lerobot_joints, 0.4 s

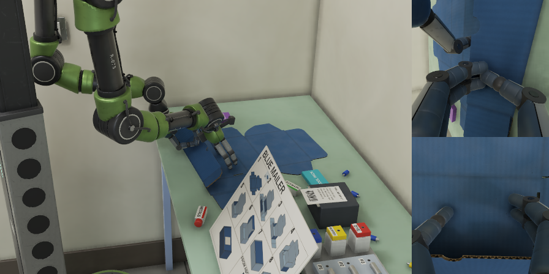R joints -19 -1 81 37 -52 85, 513 -46 22, 40 -5 -92, -2 -100 5, 78, tips 0 -47 145, 12 46 147, -12 50 147. L joints -22 -14 95 7 -68 5, 454 53 44, 74 -30 -61, -62 7 -78, 0, tips 0 8 138, 12 1 141, -12 1 139. Torso joints 758. Base. Camera -297 -1551 1043, 39 79 -48, 90 -44 0
{"right_j1.pos": -18.5, "right_j2.pos": -0.8, "right_j3.pos": 80.8, "right_j4.pos": 36.6, "right_j5.pos": -52.4, "right_j6.pos": 84.6, "right_grip.pos": 62, "right_thumb_x.pos": 0.0, "right_thumb_y.pos": -47.1, "right_thumb_z.pos": 145.5, "right_index_x.pos": 11.5, "right_index_y.pos": 45.6, "right_index_z.pos": 146.6, "right_middle_x.pos": -11.5, "right_middle_y.pos": 50.0, "right_middle_z.pos": 146.7, "left_j1.pos": -22.4, "left_j2.pos": -14.1, "left_j3.pos": 94.7, "left_j4.pos": 6.8, "left_j5.pos": -67.9, "left_j6.pos": 5.3, "left_grip.pos": 0, "left_thumb_x.pos": 0.0, "left_thumb_y.pos": 8.4, "left_thumb_z.pos": 138.2, "left_index_x.pos": 11.5, "left_index_y.pos": 0.9, "left_index_z.pos": 140.5, "left_middle_x.pos": -11.5, "left_middle_y.pos": 1.4, "left_middle_z.pos": 138.9, "t1.pos": 758.3, "forward.pos": 0.0, "left.pos": 0.0, "turn_left.pos": 0.0}

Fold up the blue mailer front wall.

{"right_j1.pos": -18.7, "right_j2.pos": -0.6, "right_j3.pos": 78.3, "right_j4.pos": 37.4, "right_j5.pos": -51.7, "right_j6.pos": 84.0, "right_grip.pos": 50, "right_thumb_x.pos": 0.0, "right_thumb_y.pos": -48.4, "right_thumb_z.pos": 145.6, "right_index_x.pos": 11.5, "right_index_y.pos": 46.5, "right_index_z.pos": 146.5, "right_middle_x.pos": -11.5, "right_middle_y.pos": 32.8, "right_middle_z.pos": 146.6, "left_j1.pos": -17.5, "left_j2.pos": -11.9, "left_j3.pos": 98.0, "left_j4.pos": 10.2, "left_j5.pos": -83.5, "left_j6.pos": -2.1, "left_grip.pos": 0, "left_thumb_x.pos": 0.0, "left_thumb_y.pos": 0.2, "left_thumb_z.pos": 135.0, "left_index_x.pos": 11.5, "left_index_y.pos": 14.9, "left_index_z.pos": 136.3, "left_middle_x.pos": -11.5, "left_middle_y.pos": 14.4, "left_middle_z.pos": 136.7, "t1.pos": 756.9, "forward.pos": 0.0, "left.pos": 0.1, "turn_left.pos": 0.0}
